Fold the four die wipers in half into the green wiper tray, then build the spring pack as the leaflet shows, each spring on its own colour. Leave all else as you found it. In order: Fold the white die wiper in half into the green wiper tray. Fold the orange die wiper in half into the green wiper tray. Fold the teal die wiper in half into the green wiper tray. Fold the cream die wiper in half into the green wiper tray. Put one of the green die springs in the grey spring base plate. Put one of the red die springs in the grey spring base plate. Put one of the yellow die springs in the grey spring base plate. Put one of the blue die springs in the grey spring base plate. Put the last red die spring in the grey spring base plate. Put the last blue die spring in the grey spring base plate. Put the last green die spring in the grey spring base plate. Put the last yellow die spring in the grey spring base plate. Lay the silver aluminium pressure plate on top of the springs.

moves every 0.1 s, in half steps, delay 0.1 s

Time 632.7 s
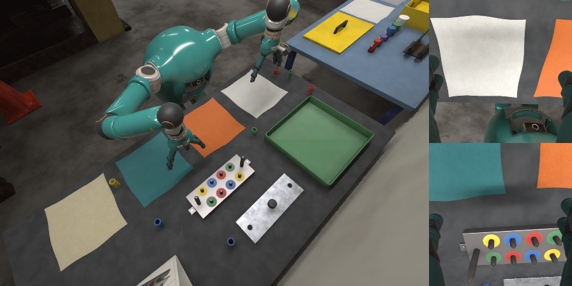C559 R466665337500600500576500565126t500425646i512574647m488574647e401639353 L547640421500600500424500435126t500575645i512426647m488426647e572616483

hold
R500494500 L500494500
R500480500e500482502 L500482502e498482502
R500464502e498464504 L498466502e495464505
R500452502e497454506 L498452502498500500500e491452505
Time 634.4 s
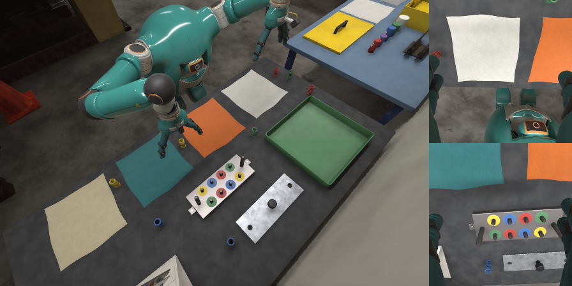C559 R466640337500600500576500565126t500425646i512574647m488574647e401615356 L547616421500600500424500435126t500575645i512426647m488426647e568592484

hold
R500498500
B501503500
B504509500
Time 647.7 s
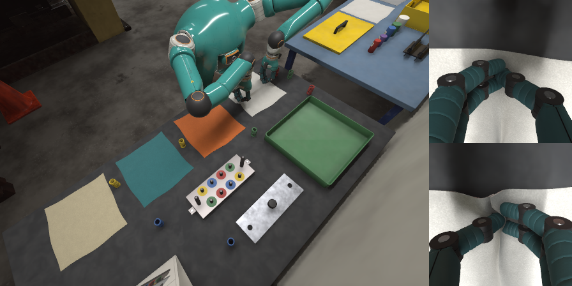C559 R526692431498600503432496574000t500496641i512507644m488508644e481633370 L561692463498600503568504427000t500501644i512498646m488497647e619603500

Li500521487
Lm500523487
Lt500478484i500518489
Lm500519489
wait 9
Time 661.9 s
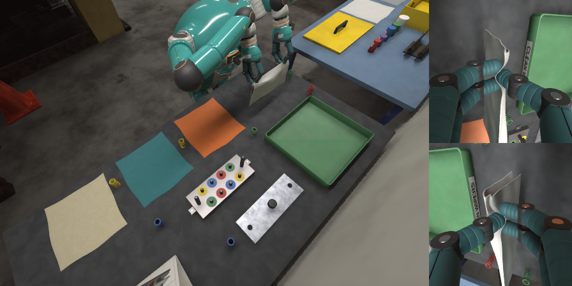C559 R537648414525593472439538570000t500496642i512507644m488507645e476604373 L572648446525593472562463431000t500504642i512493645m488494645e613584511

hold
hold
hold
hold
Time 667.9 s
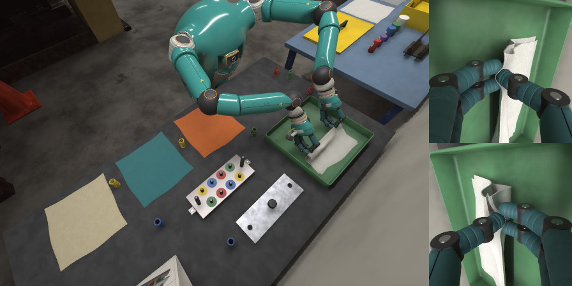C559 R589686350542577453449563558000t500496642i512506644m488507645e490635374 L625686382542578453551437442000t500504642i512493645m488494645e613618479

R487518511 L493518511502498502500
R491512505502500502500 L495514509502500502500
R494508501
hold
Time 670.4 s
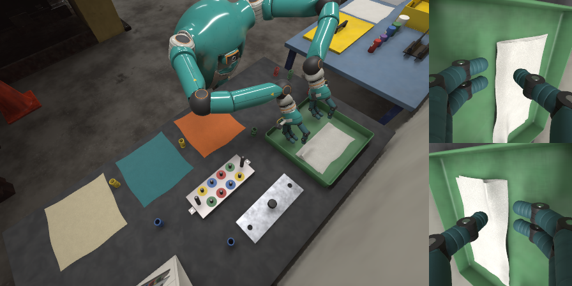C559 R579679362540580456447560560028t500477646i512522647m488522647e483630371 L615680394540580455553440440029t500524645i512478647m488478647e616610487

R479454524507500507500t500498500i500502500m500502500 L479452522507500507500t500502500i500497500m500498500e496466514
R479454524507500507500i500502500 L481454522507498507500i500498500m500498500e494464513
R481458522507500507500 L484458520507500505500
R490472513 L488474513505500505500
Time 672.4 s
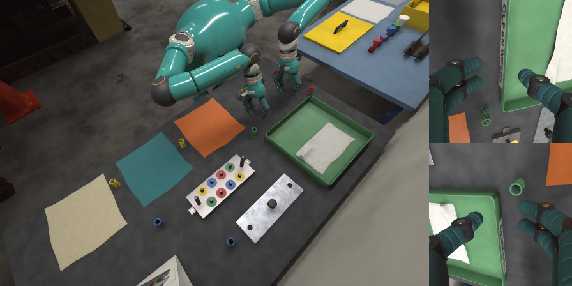C559 R532658379519595478439530573039t500471646i512528647m488528647e451615369 L568659410519596478562471427039t500529646i512473647m488473647e604593480

R413510500511500509500 L417510500509500507500
R412510498509500507500 L416508496509500507500
R410512498509502509500 L416512494511502509500
R410512496509502509500 L414512492509502509500
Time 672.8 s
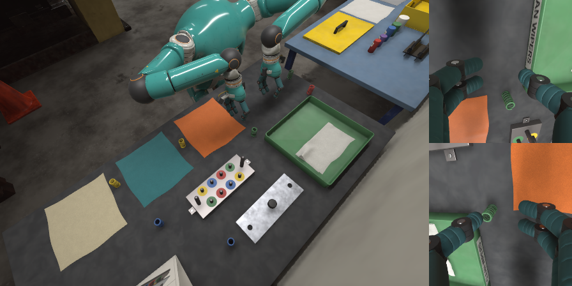C559 R512661379513598484438521576039t500471646i512528647m488528647e432613373 L549661409513598485563480424039t500529646i512473647m488473647e595593470

R414514494511502507500 L416514492509502507500
R418514492511500507500 L418516492509502507500
R420516493509500509500 L420518493509502509500
R424518495509502509500 L424520495509500509500
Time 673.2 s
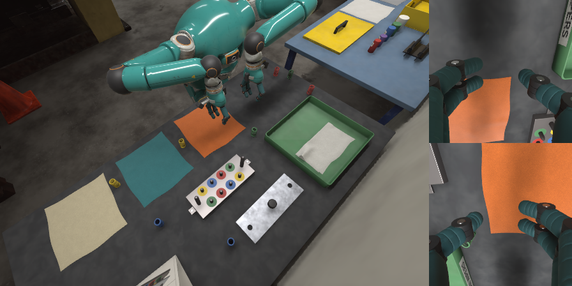C559 R493664378508599492437511577039t500471646i512528647m488528647e415610383 L531665408507599492562490423039t500529646i512473647m488473647e584596460

R428520496509502507500 L428522498507500507500
R434524498509500507500 L431526502507502507500
R439530501507500507500 L437530505507502507500
R443544501505500507500 L443544503505500507500
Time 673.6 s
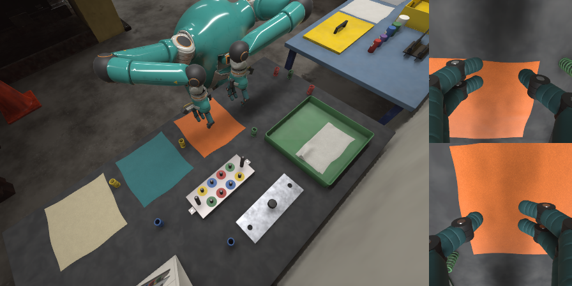C559 R477671378502600499438502578039t500471646i512528647m488528647e404606393 L514672408502600499562498422039t500529646i512473647m488473647e574601453

R447558502505500505500e474494531 L447554504505500505500
R453562503505500505500 L455562505505500505500e466534478
R462560502504500502500 L464560502504500504500
R471548503502502502500 L474548501
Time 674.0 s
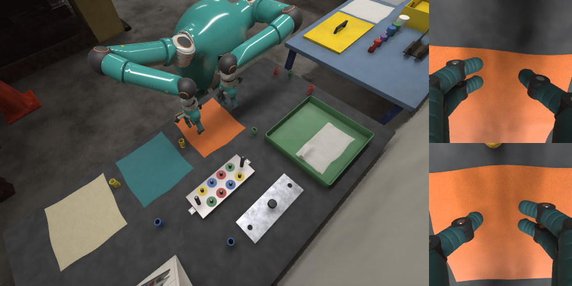C559 R468683378499600502438498578039t500471646i512528647m488528647e400604398 L506683409499600502562503422039t500529646i512473647m488473647e567608448

R482534502502500502500 L484536502502500502500
R490518501 L492520501
R498506500
hold
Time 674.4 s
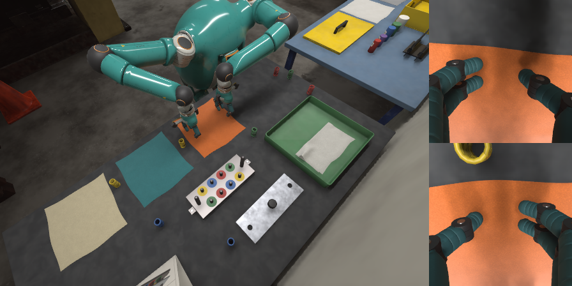C559 R466687379498600503438497578039t500471646i512528647m488528647e400604399 L503688409498600503562504422039t500529646i512473647m488473647e565611447

hold
R500508500 L500508500
R498516500 L500516500
R500518500 L500518500
R500516502 L498516500
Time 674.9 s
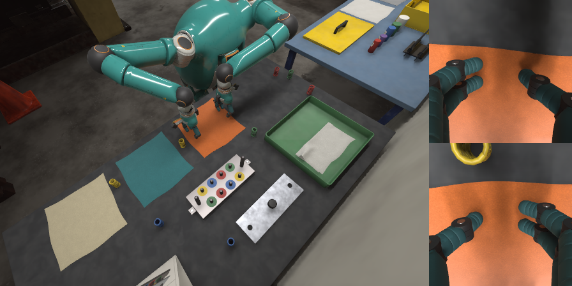C559 R465690379498600503438497578039t500471646i512528647m488528647e400605398 L503690409498600503562504422039t500529646i512473647m488473647e565613447

R500514502 L498514500
R500510500 L500510500
R500508500 L500512500
R498510500t500499500 L500514500
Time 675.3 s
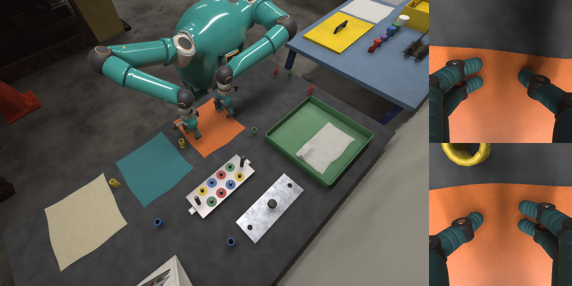C559 R465692379499600502438497578038t500472645i512528647m488528647e400605397 L503692409498600503563503422039t500528645i512472647m488473647e565613447

Rt500499500m500499500 Lm500501500
Rt500505499i500496499m500495499 Lt500495499i500505499m500505499
Rt500511498i500492498m500491498 Lt500489498i500510498m500510498
Rt500517496i500487497m500487497 Lt500483495i500514496m500514496
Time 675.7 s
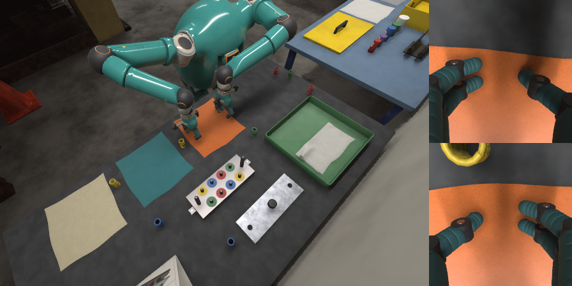C559 R465692379499600502438498578038t500472645i512527646m488527647e400605398 L503692409498600502563503422038t500528645i512472647m488474647e565614447

Rt500520493i500486496m500485495 Lt500480494i500517496m500514496
Rt500522492i500485496m500485496 Lt500477492i500517495m500514495
R498504502t500511497i500491498m500491498 L498508504t500488496i500511498m500508498
Rt500500502i500497501m500498501 Lt500499502i500505501m500502501
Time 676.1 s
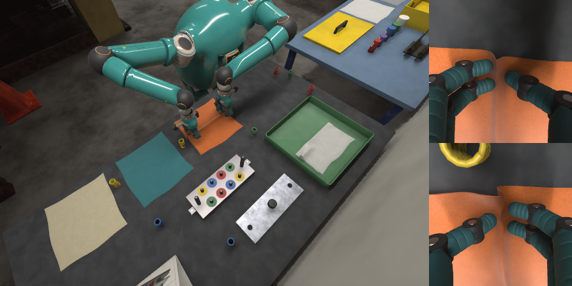C559 R465693379498600503438497578001t500493638i512512642m488511642e400605397 L503693409498600503562504422001t500507639i512487642m488490642e564614446

Rt500495504m500501502 Lt500504504i500502502m500499503
Rt500494504i500503502m500501502 Lt500505503i500501502m500498502
Rt500492504i500506503m500505503 Lt500508503i500497502m500494502
Rt500489504i500510503m500509503 Lt500512504i500493503m500490503
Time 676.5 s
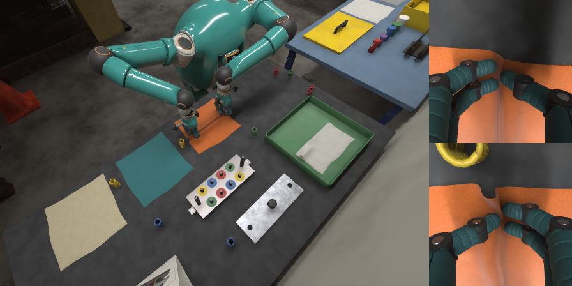C559 R465692379498600503438497578004t500490642i512511644m488511644e401605397 L502693409498600504562504422004t500510641i512488644m488490644e564614447

Rt500488504i500511503m500510503 Lt500512504i500491503m500489503
Rt500487504i500511503m500510503 Lt500513505i500490503m500489503
Rt500487503i500510502m500510502 Lt500514505i500490503m500489503
Rt500487503i500509502m500510502 Lt500515505i500489503m500489503
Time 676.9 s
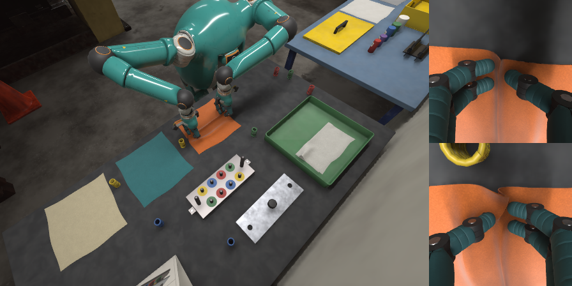C559 R465692379498600502438497578015t500484644i512517645m488517645e400605397 L503692409498600503562504422012t500513642i512484645m488484645e565614447

Rt500487503i500509502m500509502 Lt500517505i500489503m500489503
Rt500488503m500508502 Lt500518504m500490502
Rt500488503i500507502 Lt500518504i500491502
Rt500499501i500500501m500500501 Lt500504502i500499500m500499500
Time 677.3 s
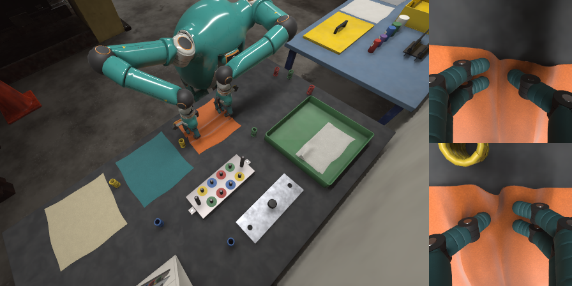C559 R465692379498600502438497578025t500480644i512521646m488521646e400605397 L503692409498600503562504422022t500518644i512479646m488478647e565614447

Rt500510497i500492498m500492498 Lt500496500i500505499m500507499
Rt500519493i500485495m500484495 Lt500489497i500510497m500512497
Rt500522491i500482494m500482494 Lt500483493i500516495m500518494
Rt500519491i500481493m500481493 Lt500478489i500518493m500521492
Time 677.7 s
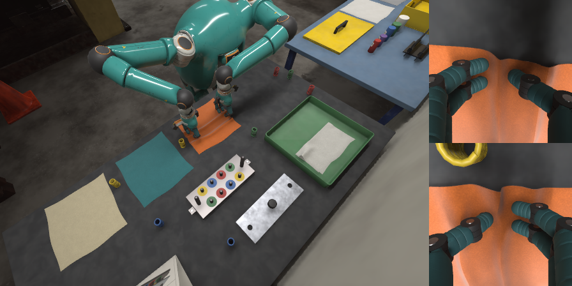C559 R465692379498600503438497578006t500491641i512514644m488514644e401605397 L503692409498600503562503422015t500514643i512484645m488481646e565614447

Rt500510496i500489497m500487496 Lt500485493i500513496m500517495
Rt500504500i500494499m500494499 Lt500493498i500508498m500509498
Rt500503500i500495499m500495499
Rt500502500i500496499m500496499
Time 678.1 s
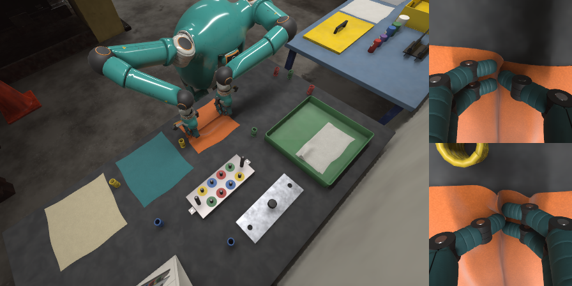C559 R465693379498600503438497578000t500496640i512509643m488509643e401605397 L502693409498600503562504422000t500506640i512489643m488490644e564614447

Rt500505499i500493498m500493498 Lt500486493i500513495m500512495
hold
Rt500512494i500486495m500487495 Lt500483491i500517494m500516494
Rt500515492i500484493m500484493 Lt500482490i500517493m500516493
Rt500517490i500482492m500483492 Li500518493m500517493
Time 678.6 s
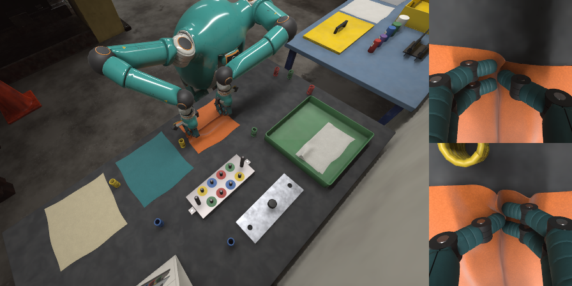C559 R465692379498600503438497578000t500496640i512509644m488508644e401605397 L503693409498600503562504422000t500505641i512489644m488490644e565614447

Ri500482492m500482492 Lt500481489m500517492
Rt500517490
Li500519492
Rt500518489i500482491m500482491
R500506498
hold
R500502498 L502506498
R498498498 L502500500
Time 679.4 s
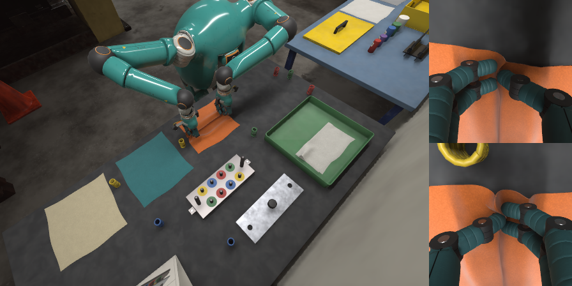C559 R465692379498600503438497578000t500497641i512509644m488507645e401605397 L503693409498600503562504422000t500505641i512489644m488491644e564614447

R498492498 L504496500
R500486500i500481491 L504490498m500517492
R500482502 L502484500
R500478500 L500480500498500500500m500517492
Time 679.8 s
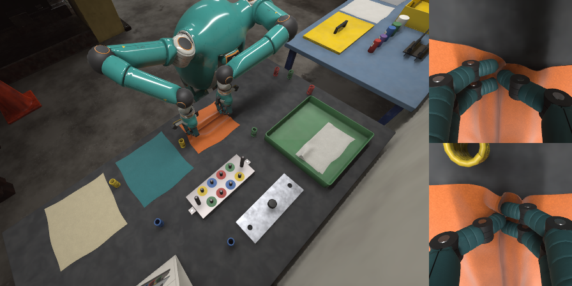C559 R465689379498600503437497578000t500497641i512508645m488507644e400604399 L503690409498600503562504422000t500503641i512493643m488492644e565613447

R502470500498502500500 L500472500498500498500t500482489i500516493m500517492
R504458500496502498500 L500460500498500498500
R504448502496500496500 L500448500496500498500
R504442504496498496500 L502442502495500495500i500516492
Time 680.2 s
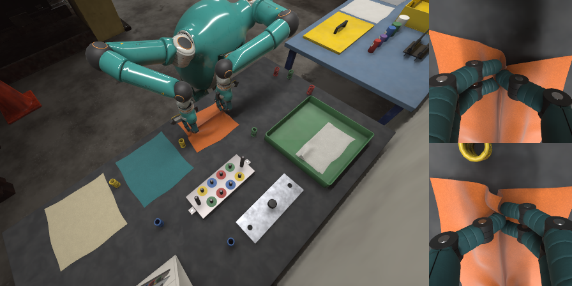C559 R466681379500600501438500578000t500497641i512508645m488507645e398602402 L503682409499600501562501422000t500504641i512493644m488492644e565607448

R505436505495498495500e486500520 L504436504493500493500t500481489m500517492
R510432501493500495500 L508432503493498493500
R513432495493500493500 L512432501493498493500m500518492
R515436494493498493500 L516436500493500493500t500481488
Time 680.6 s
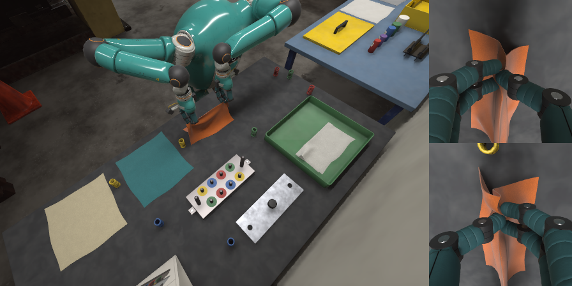C559 R468666379505600495438507578000t500497641i512508645m488507645e395602406 L505667409505600495563493423000t500503641i512493644m488492644e565597452

R519442494491498493500 L518442498493500493500i500517492
R523452493491498493500 L521452496493498493500
R527462495493500493500 L525460497491498493500
R532468500493500493500 L530466501491498493500t500480488m500519491
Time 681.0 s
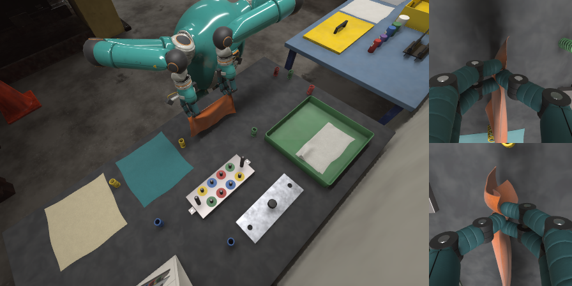C559 R474654378511599488437516576000t500497641i512508645m488507645e396602405 L510655409510599488563484424000t500503641i512494644m488492645e566590456

R542472505491498493500 L540472505493500493500
R550474506491498493500 L548474506493500493500
R555478508491500493500 L555478508491498493500i500517491
R561482511491500493500 L561480509491498493500
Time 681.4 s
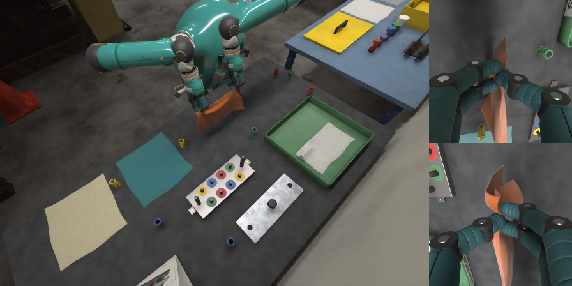C559 R483649379516597482438524575000t500497641i512508645m488507645e401604397 L520650410515597482563477426000t500503642i512493644m488492645e573585461

R567484514493500493500 L567482510493500493500
R569486512493500493500 L569484510493500491500
R572486508491500493500 L572486508491498491500
R570488508491498493500 L570488506491498493500e542488539
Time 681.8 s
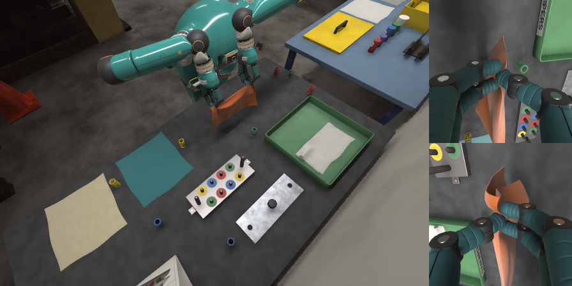C559 R499645382521595476439532573000t500497641i512508645m488507645e415607383 L535646412521595476561468428000t500503642i512493644m488492645e584583469

R568492506491498493500e569508458 L568492506493500493500e540490539
R566496504491500493500 L564494505493500493500
R563498499493500493500 L560496503493500493500
R561502495493500493500 L560500501493498493500
